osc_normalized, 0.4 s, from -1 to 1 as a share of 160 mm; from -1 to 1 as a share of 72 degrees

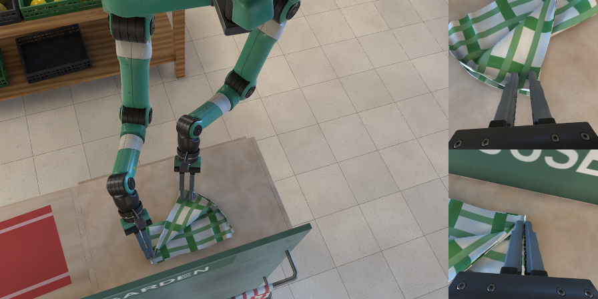R 482 -284 1163, 67 14 -73, 20 -98 0, 3. L 328 -134 1157, 57 -17 -80, -29 -96 0, 17. Base. Camera 810 -250 2488, -41 19 -89, 27 96 8

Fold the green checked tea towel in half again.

[0.000, 0.000, 0.000, 0.000, 0.000, 0.000, 1.00, -0.030, 0.015, -0.007, 0.000, 0.000, 0.000, 0.58, 0.000, 0.000, 0.000]
